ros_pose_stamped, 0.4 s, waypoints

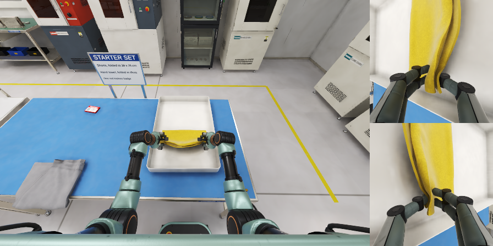R 582 -109 68, 48 28 -83, 87 0 50, 3, tips 0 -12 144, 12 9 145, -12 9 145. L 583 130 69, 48 -28 -83, -87 0 -50, 3, tips 0 11 145, 12 -9 145, -12 -10 145. Base. Head 0 50. Camera 131 0 781, 64 0 -77, 0 -100 0
right_pose: {position: {x: 0.5820, y: -0.1093, z: 0.0677}, orientation: {x: 0.652, y: 0.700, z: 0.279, w: 0.085}}
right_gripper: {position: 0.0033}
right_thumb: {thumb_x: 0.0000, thumb_y: -0.0115, thumb_z: 0.1444}
right_index: {index_x: 0.0115, index_y: 0.0090, index_z: 0.1450}
right_middle: {middle_x: -0.0115, middle_y: 0.0089, middle_z: 0.1451}
left_pose: {position: {x: 0.5834, y: 0.1299, z: 0.0685}, orientation: {x: -0.649, y: 0.703, z: -0.278, w: 0.084}}
left_gripper: {position: 0.0029}
left_thumb: {thumb_x: 0.0000, thumb_y: 0.0109, thumb_z: 0.1445}
left_index: {index_x: 0.0115, index_y: -0.0087, index_z: 0.1450}
left_middle: {middle_x: -0.0115, middle_y: -0.0095, middle_z: 0.1450}
base: {forward: 0.0000, left: 0.0000, turn_left: 0.000}
head: {pan: 0.001, tilt: 0.874}

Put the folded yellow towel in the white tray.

right_pose: {position: {x: 0.5620, y: -0.1093, z: 0.0547}, orientation: {x: 0.655, y: 0.701, z: 0.273, w: 0.074}}
right_gripper: {position: 0.0000}
right_thumb: {thumb_x: 0.0000, thumb_y: 0.0077, thumb_z: 0.1350}
right_index: {index_x: 0.0115, index_y: -0.0049, index_z: 0.1393}
right_middle: {middle_x: -0.0115, middle_y: -0.0047, middle_z: 0.1394}
left_pose: {position: {x: 0.5633, y: 0.1301, z: 0.0554}, orientation: {x: -0.649, y: 0.706, z: -0.272, w: 0.075}}
left_gripper: {position: 0.0000}
left_thumb: {thumb_x: 0.0000, thumb_y: -0.0088, thumb_z: 0.1340}
left_index: {index_x: 0.0115, index_y: 0.0050, index_z: 0.1392}
left_middle: {middle_x: -0.0115, middle_y: 0.0032, middle_z: 0.1394}
base: {forward: 0.0000, left: 0.0001, turn_left: 0.000}
